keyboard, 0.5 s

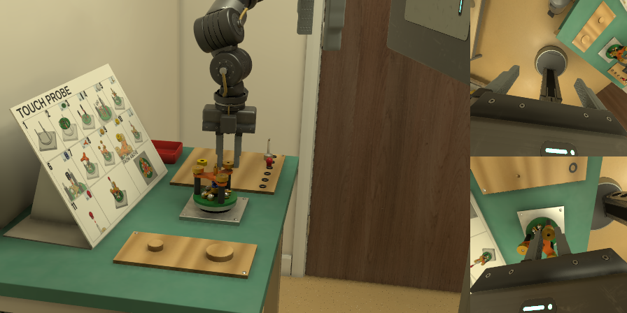R 0 495 1326, 0 100 0, 100 0 -7, 25. L 114 140 875, 0 100 0, -18 0 98, 110. Camera 592, 1 34 94, 100 -3 0

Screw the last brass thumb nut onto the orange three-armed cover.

R> e62 x9
